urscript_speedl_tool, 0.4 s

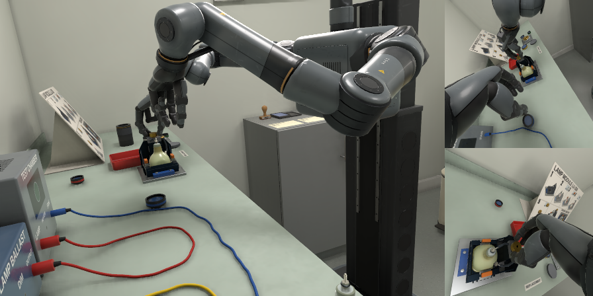R -233 203 1007, 1 100 -1, -96 1 28, 26, tips 17 26 123, 25 68 124, 6 68 124, -13 40 67. L -122 133 771, 0 100 -1, 57 -1 -82, 30, tips 17 -24 123, 26 -70 125, 6 -71 125, -13 -40 67. Base. Camera 322, -3 26 96, 99 10 0

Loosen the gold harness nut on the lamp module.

speedl(in_tool([-0.002, -0.002, 0.000, -0.01, 0.00, 1.51]), a=5) # right
rq_move(246) # right
set_thumb([0.003, 0.028, -0.012]) # right
set_index([0.001, -0.005, -0.005]) # right
set_middle([0.000, -0.004, -0.005]) # right
set_ring([0.000, 0.000, -0.008]) # right
speedl(in_tool([0.000, 0.000, 0.000, 0.00, 0.00, 0.00]), a=5) # left
rq_move(173) # left
set_thumb([0.000, 0.000, 0.000]) # left
set_index([0.000, 0.000, 0.000]) # left
set_middle([0.000, 0.000, 0.000]) # left
set_ring([0.000, 0.000, 0.000]) # left
set_base([0.000, 0.000, 0.002])
